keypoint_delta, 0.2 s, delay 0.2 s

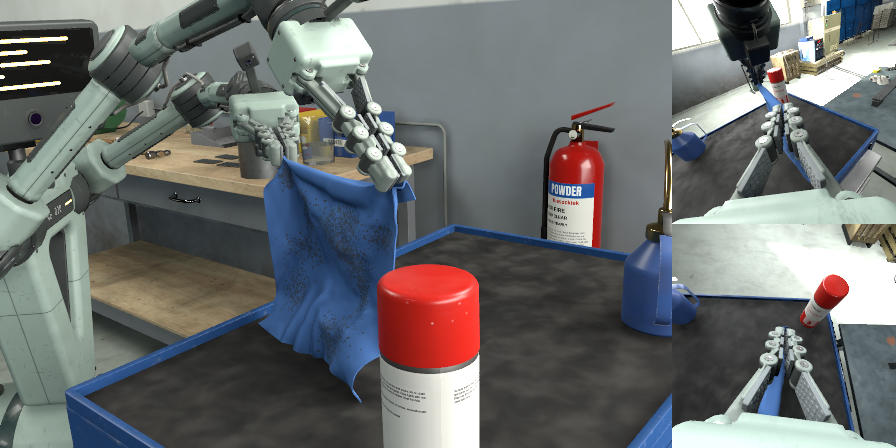R 38 120 597, 41 71 -58, -82 0 -58, 2. L -67 126 756, 23 17 -96, -97 0 -23, 2. Camera 331, -2 27 96, 100 6 0

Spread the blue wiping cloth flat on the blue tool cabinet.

R523523515496503500504503505 L524518515495510501504510503
